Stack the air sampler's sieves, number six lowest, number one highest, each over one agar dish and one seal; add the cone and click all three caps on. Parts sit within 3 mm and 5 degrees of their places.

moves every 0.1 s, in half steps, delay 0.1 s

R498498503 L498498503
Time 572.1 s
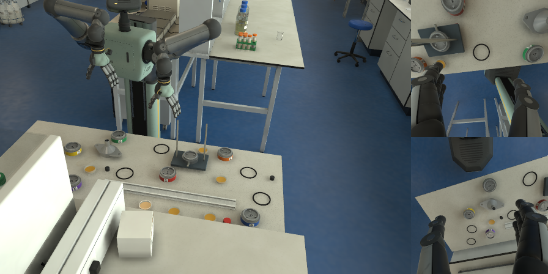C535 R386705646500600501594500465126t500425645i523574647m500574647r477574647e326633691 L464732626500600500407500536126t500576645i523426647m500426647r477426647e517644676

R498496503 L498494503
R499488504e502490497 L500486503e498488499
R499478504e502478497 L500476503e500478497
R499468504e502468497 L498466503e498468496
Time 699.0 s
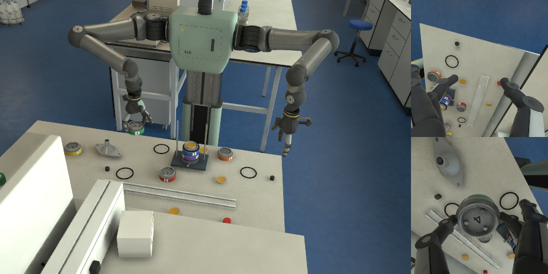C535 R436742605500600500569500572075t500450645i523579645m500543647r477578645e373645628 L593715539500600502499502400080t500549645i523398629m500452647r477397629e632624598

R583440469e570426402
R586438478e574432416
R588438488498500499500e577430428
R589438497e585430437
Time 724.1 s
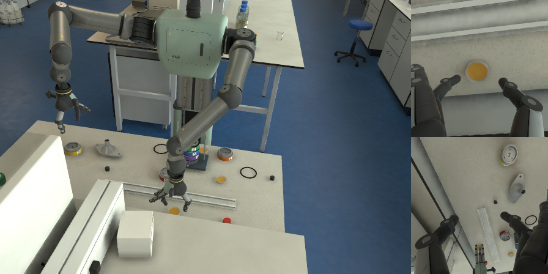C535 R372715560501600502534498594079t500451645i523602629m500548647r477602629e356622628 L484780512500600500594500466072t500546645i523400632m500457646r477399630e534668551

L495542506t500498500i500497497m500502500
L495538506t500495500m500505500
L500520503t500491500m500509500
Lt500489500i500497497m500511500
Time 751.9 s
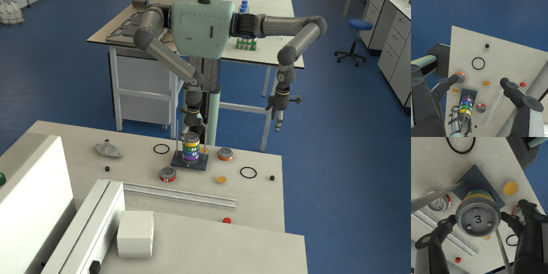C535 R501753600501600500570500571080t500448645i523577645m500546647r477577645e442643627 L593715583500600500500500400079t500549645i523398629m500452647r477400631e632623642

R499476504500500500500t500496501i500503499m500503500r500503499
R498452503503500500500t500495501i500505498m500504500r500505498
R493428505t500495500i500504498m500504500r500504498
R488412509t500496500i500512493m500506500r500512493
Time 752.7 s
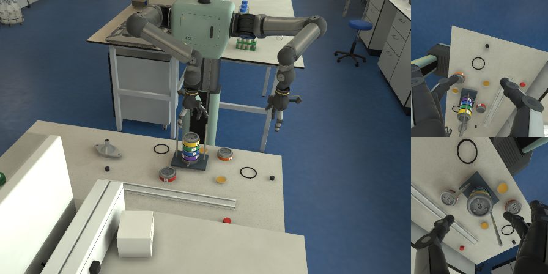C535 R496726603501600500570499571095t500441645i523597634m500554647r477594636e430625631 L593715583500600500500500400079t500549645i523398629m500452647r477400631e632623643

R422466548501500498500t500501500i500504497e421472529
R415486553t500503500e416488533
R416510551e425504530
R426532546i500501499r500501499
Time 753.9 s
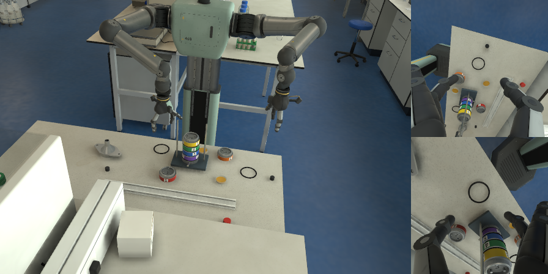C535 R464757622501600502570498572094t500443645i523601630m500554647r477603629e404646639 L593715583500600500500500400079t500549645i523398629m500452647r477400631e632623643

R487594510
R489582507
R491564505
R493544505e511524499
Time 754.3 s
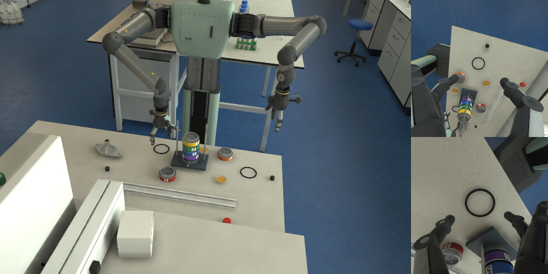C535 R461777623501600502570498572094t500443645i523601630m500554647r477603629e406659639 L593715583500600500500500400079t500549645i523398629m500452647r477400631e632623643

R496522505e510510497
Re503504500
R499498502
hold
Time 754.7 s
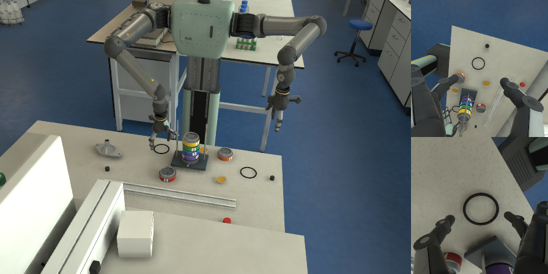C535 R461781623501600501570498572094t500443645i523601630m500554647r477603629e407660639 L593715583500600500500500400079t500549645i523398629m500452647r477400631e632623643

R499502502
R503518502500498500500e505524504
R506532505t500501500m500498500e505546509
R503530505t500505500m500495500
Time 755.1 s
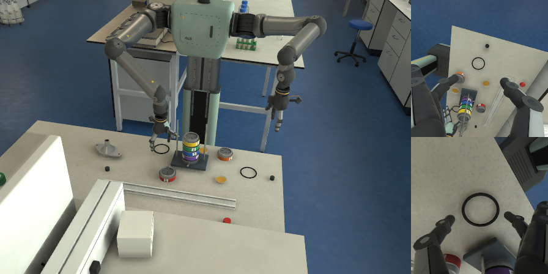C535 R462785624501600502569498572093t500443645i523601630m500554647r477603629e407665640 L593715583500600500500500400079t500549645i523398629m500452647r477400631e632623643

R499518502t500508500m500491500
R499508502t500511500m500489500
Rt500509500m500489500
Rt500508500m500488500
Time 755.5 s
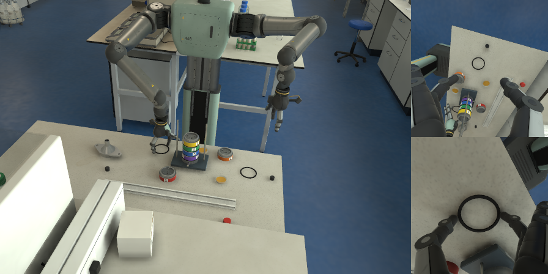C535 R462788624501600501569499572076t500451645i523601630m500544647r477603629e408667640 L593715583500600500500500400079t500549645i523398629m500452647r477400631e632623643

Rt500497500m500497500
Rt500501500i500499500m500492499r500497503
Ri500498502m500493499r500494505
Rt500507500i500497502m500490499r500494505
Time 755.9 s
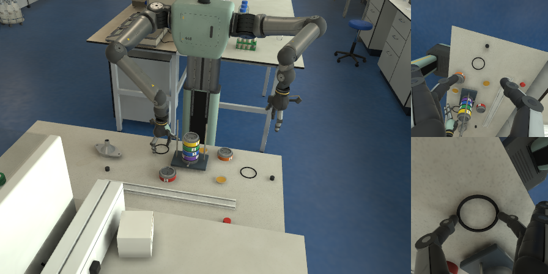C535 R462788624501600501569498572073t500450645i523599633m500541646r477600631e408667640 L593715583500600500500500400079t500549645i523398629m500452647r477400631e632623643

Ri500499501m500490500
Rm500490500r500495503
Rt500506500i500501499r500496503
Rt500507500m500489499r500496503
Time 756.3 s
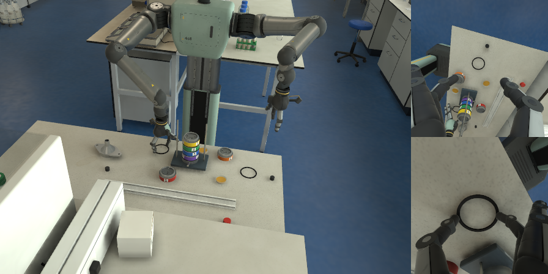C535 R462788624501600501569498572069t500452645i523597634m500539646r477594636e407667641 L593715583500600500500500400079t500549645i523398629m500452647r477400631e632623642

R497500500t500508500i500499501m500488499r500496503
Rt500508500i500496503m500487499r500495503
Rt500509500i500495504m500486498r500495503
Rm500487498r500495503
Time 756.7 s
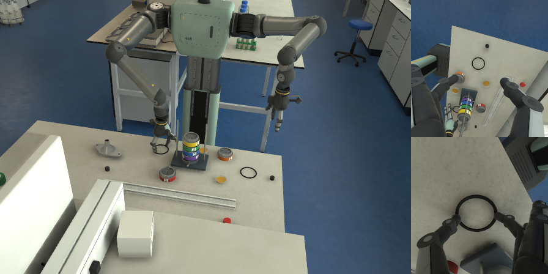C535 R462788624501600501569498572062t500456645i523594637m500535646r477589639e407667640 L593715583500600500500500400079t500549645i523398629m500452647r477400631e632623642

Rt500508499i500497502m500486497r500494503
R497500500t500509499m500485497r500494503
Ri500498501m500484496r500494503
R497496500i500497502r500495503
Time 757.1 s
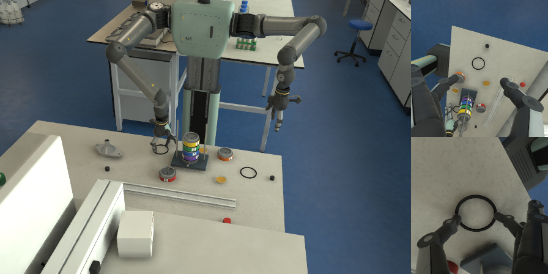C535 R462788624501600501569498572061t500456645i523590639m500535646r477582643e408667640 L593715583500600500500500400079t500549645i523398629m500452647r477400631e632623642

R499488502i500495503
R499478502
R502464501
R504450501i500497502m500484497r500498500
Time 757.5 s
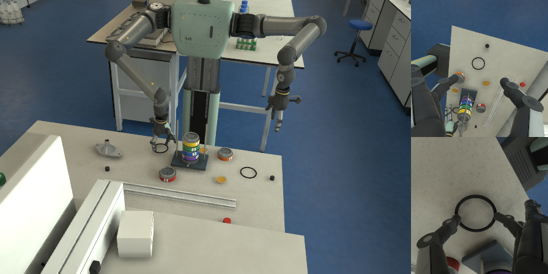C535 R462782624501600501569498572062t500455645i523586642m500535646r477579645e406664640 L593715583500600500500500400079t500549645i523398629m500452647r477400631e632623643

R507436498
R508428496
R509422495i500500499e495452493
R509420495e498448493
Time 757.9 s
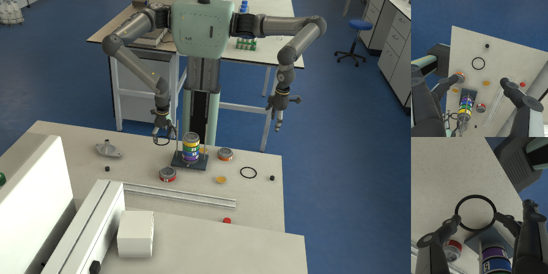C535 R464768623501600501569499572061t500455645i523583643m500535646r477577645e404655640 L593715583500600500500500400079t500549645i523398629m500452647r477400631e632623643

R512418494i500500499e499450494
R512422494i500496502e501452496
R512422494i500494503e502450494
R512420494e502450497
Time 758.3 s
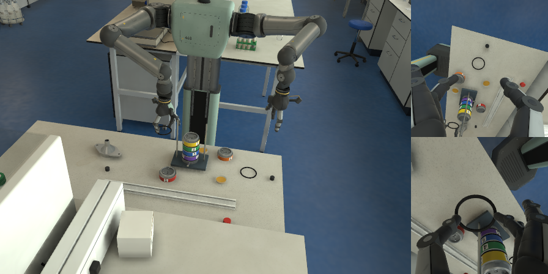C535 R467750621501600501569499572061t500455645i523581644m500535646r477577645e404644639 L593715583500600500500500400079t500549645i523398629m500452647r477400631e632622642

R512420494500500500500e500452500
R512420494e502452501
R512420494e510446500
R512420494e516428502
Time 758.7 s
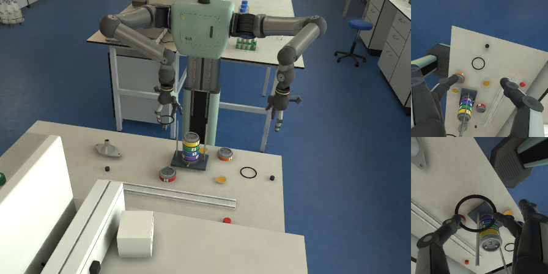C535 R470730619501600501569499572061t500455645i523578645m500535646r477577645e404632639 L593715583500600500500500400079t500549645i523398629m500452647r477400631e632623643

R517422491e522432502
R521424489e525432504
R532428482e534432502
R541440477e542450495
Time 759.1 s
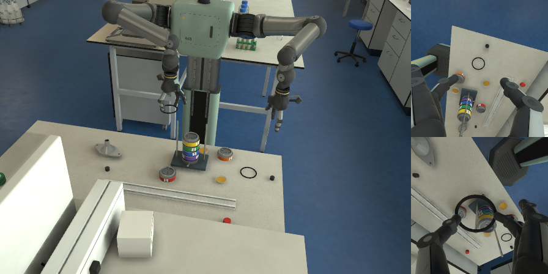C535 R475716616501600501569499572061t500455645i523578645m500535646r477577645e410617640 L593715583500600500500500400079t500549645i523398629m500452647r477400631e632623643

R551454471e552474485
R560470466e562486480
R565488462e570496476
R567504461e574508474
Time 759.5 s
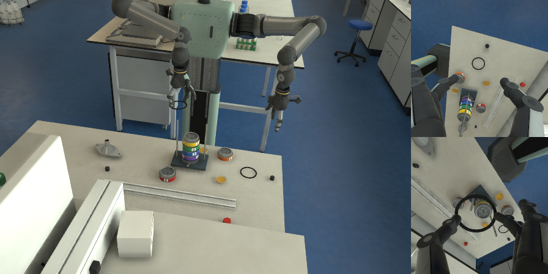C535 R488709609501600501569499572061t500455645i523578645m500535646r477577645e424612636 L593715583500600500500500400079t500549645i523398629m500452647r477400631e632623642

R560524466e568522475
R552542472e560534476
R538558481e547540479
R523570487e535546482
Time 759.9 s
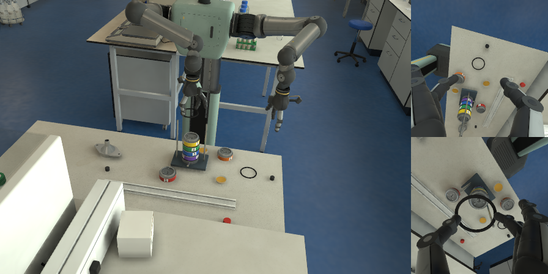C535 R500718602501600502569498572061t500455645i523578645m500535646r477577645e437619631 L593715583500600500500500400079t500549645i523398629m500452647r477400631e632623643

R509574495e522550485
R502576501e511560486
R498566503
R496556505
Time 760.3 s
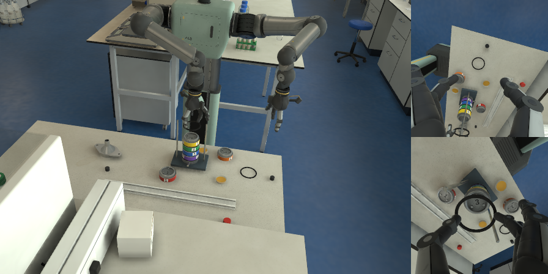C535 R502734601501600502569498572061t500455645i523578645m500535646r477577645e440630628 L593715583500600500500500400079t500549645i523398629m500452647r477400631e632622642

R498540503
R499526504
R498512503
R498502503
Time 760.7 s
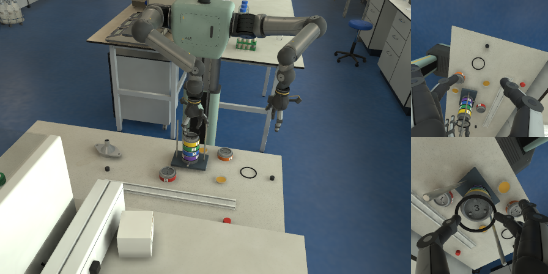C535 R502741601501600501569498572061t500455645i523578645m500535646r477577645e441635627 L593715583500600500500500400079t500549645i523398629m500452647r477400631e632623643

hold
hold
R499504504
R499510507
R499518507
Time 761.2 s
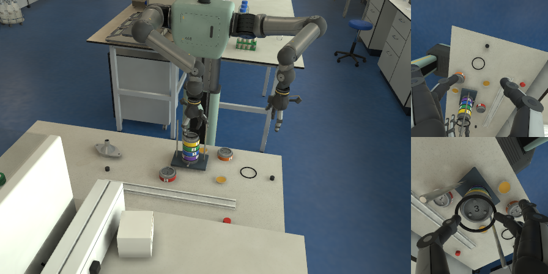C535 R502742601501600501569498572061t500455645i523578645m500535646r477577645e441636627 L593715583500600500500500400079t500549645i523398629m500452647r477400631e632623643

R499522504
R499520502
R499516502
hold
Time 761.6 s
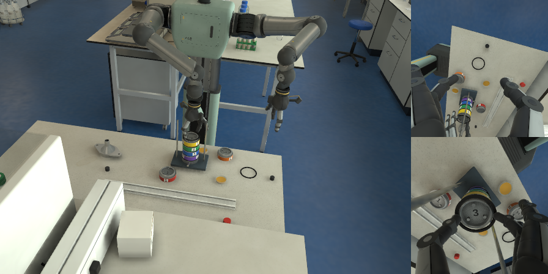C535 R502747601501600501569498572061t500455645i523578645m500535646r477577645e442639627 L593715583500600500500500400079t500549645i523398629m500452647r477400631e632623642

hold
hold
Rm500485497r500501500
Rt500506500i500506497m500492499r500506498 L495498503t500498500m500502500r500498498
R498498503t500499500i500515491m500505500r500517491 L477500513500494500500
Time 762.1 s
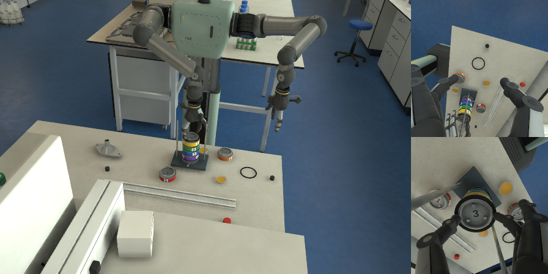C535 R502747601501600501569499572062t500455645i523578645m500534646r477578644e442639627 L593715583500600500500500400079t500549645i523398629m500452647r477400631e632622642

R498494503t500495500i500519489m500513500r500518489 L459502523498490499500t500495500i500501501m500507500r500499499
R496478505t500494500i500516489m500515500r500518487 L437512534500484497500t500499500i500500499m500501500r500497497
R492456504t500497500i500512491m500509500 L424522542501478498500m500502500
R482432504t500499500m500504500 L418536542500474500500t500496500i500501500m500508500r500498498e470500466
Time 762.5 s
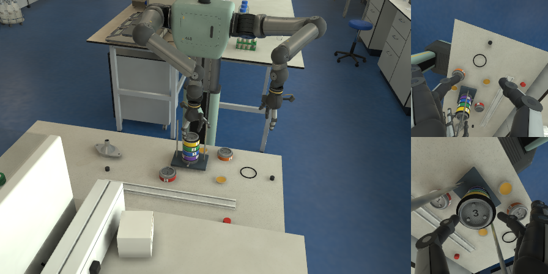C535 R502744601501600501569499572079t500450645i523598633m500546647r477598633e440636627 L582717588501600500510500400072t500546645i523399631m500456647r477401632e629623639

R472414506i500504496r500503498 L418548542500470500500t500501500i500498498m500500499r500496497
R460410509501496498500i500503497e456438517 L424556542500470500500t500499500m500502500
R447410509501492498500e446432523 L425564540500468500500m500496500
R437418512500490500500i500503498 L429566538499468502500
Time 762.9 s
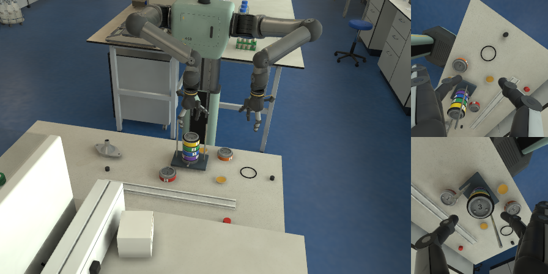C535 R494726602502600501567498574080t500450645i523600632m500548647r477603629e430622631 L565729598501600500532500405069t500546645i523402633m500459646r477398630e620625630

R429426515500490500500 L430566537499468502500e461552456
R421434516502492501500i500503497 L431566540500466500500e450556453
R414444516502492501500 L429568538500466500500e440552453
R405460517502490501500i500501499 L430566537499468502500
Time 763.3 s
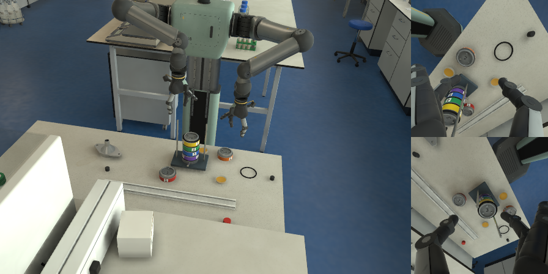C535 R476709605501600501561498579080t500450645i523602629m500548647r477603629e414612640 L548746606501600500557500418071t500546645i523401633m500457647r477397629e609636619

R400470518500490500500 L429566538499468502500
R397480521500490500500 L429566538500468500500
R397490521502488501500 L430566537500470500500
R395496519502488501500 L431568540498472499500
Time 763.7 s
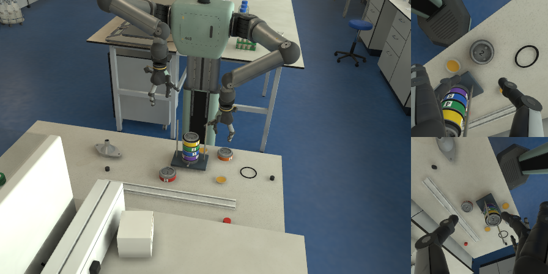C535 R454705609501600501554498584080t500450645i523603629m500548647r477603629e397611651 L533761614500600501575500434071t500546645i523401633m500457647r477397629e594649612

R397498521502490501500e438502556 L432568538497472500500e422560482
R400500520500490500500e445502556 L440564534499476502500i500496496e430554488
R398498519500490500500 L448558530500482500500e441554497
R398500519502490501500 L464546523500490500500e458546502
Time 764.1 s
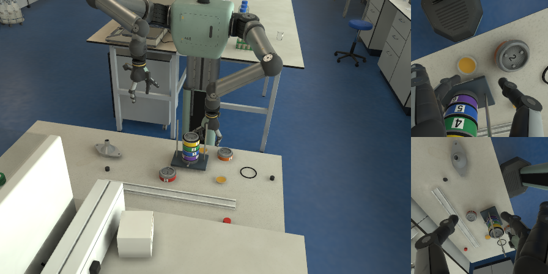C535 R434705612502600501548498588080t500450645i523603629m500548647r477603629e383612665 L520774621501600500585500448071t500546645i523401633m500457647r477397629e578661609

R400502520502490501500 L479536514e475530503
R401506519500490503500 L492520507e489514501
R401508519499490502500 Li500496496
R403514520499490502500
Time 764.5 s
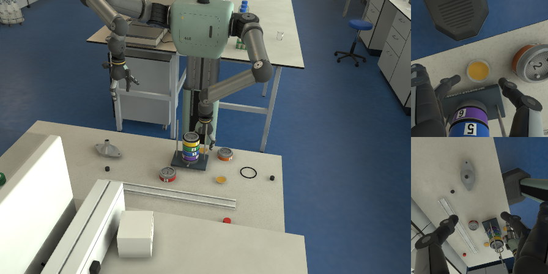C535 R411706616502600502541498591080t500450645i523603629m500548647r477603629e373615678 L516781624501600500587500450071t500546645i523402633m500457647r477397629e575666610

R401520519500492503500
R412524517502494501500
R424526516502494501500 Li500496496
R446526511e492510514
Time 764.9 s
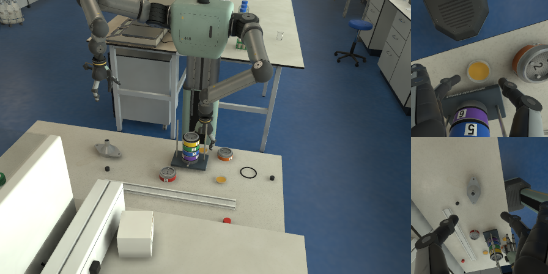C535 R390711619502600502535497593080t500450645i523603629m500548647r477603629e368621687 L516780624501600500587500450071t500546645i523402633m500457647r477397629e575666610

R468524508
R488512503
Li500496496
R503498502
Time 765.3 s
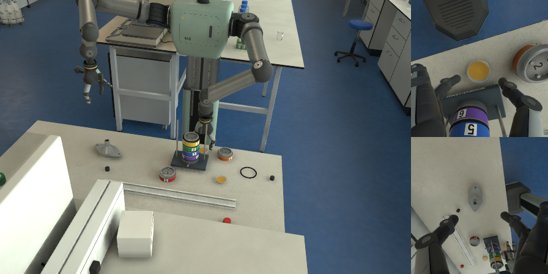C535 R383715620501600502535498594080t500450645i523603629m500548647r477603629e367622688 L516780623501600500587500450071t500546645i523402633m500457647r477397629e575665610

L502498501i500494494
hold
hold
R506498502 Li500496496
R508498503
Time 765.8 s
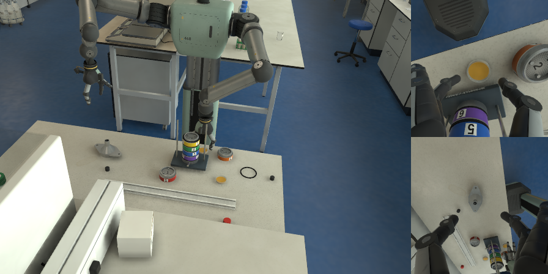C535 R383715620501600502535498594080t500450645i523603629m500548647r477603629e367622688 L516780623501600500587500450071t500546645i523401632m500457647r477397629e575665610

R506496502
hold
hold
R503498502 Li500496496
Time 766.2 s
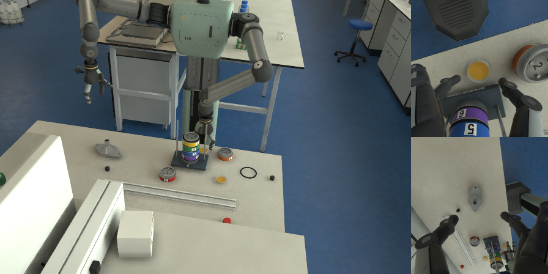C535 R384715620501600502535498594080t500450645i523603629m500548647r477603629e367622688 L516780623501600500587500450071t500546645i523402633m500457647r477397629e575665610

L503508502
L502530504499500502500
L502542507t500498500m500503500
L502532504t500494500m500506500
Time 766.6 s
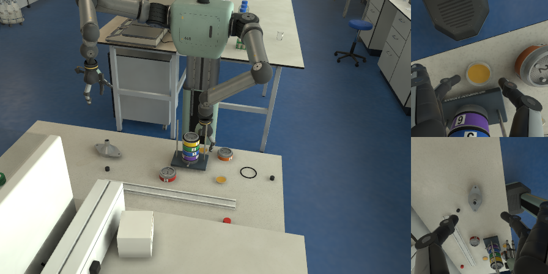C535 R384715620501600502535498594080t500450645i523603629m500548647r477603629e367622688 L516786624500600500587500450071t500545645i523402633m500457647r477397629e574669611

L502516501t500491500m500510500
L503506502t500489500m500511500
Lt500488500m500512500
Lt500488500m500512500
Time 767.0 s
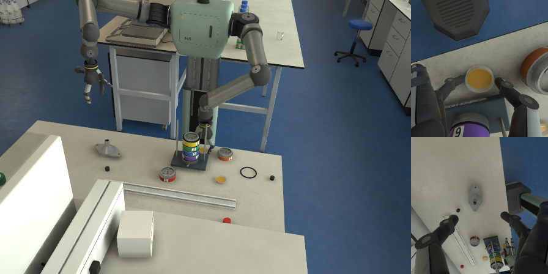C535 R384715620501600502535498594080t500450645i523603629m500548647r477603629e367622688 L516788624500600500587500450052t500536645i523402633m500467647r477397629e574671611

Lt500499499m500503499
Lt500496499i500497498m500510498r500503503
Lt500492498i500501501m500516496r500506505
Lt500489498i500504503m500517496r500506505
Lt500487498i500507506m500518496r500506505
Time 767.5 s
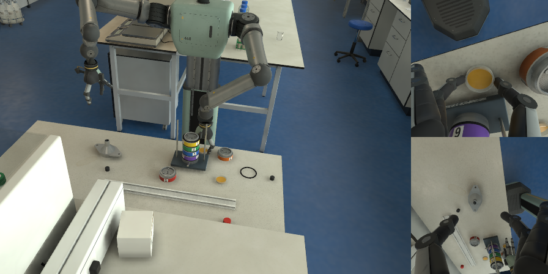C535 R384715620501600502535498594080t500450645i523603629m500548647r477603629e367622688 L516788624500600500587500450050t500536645i523401633m500468647r477401632e574671611

L502490501t500487497i500507505r500506505
L502470501i500506504r500506505
L502448501500502500500r500506504
L500428503500508500500e508448486
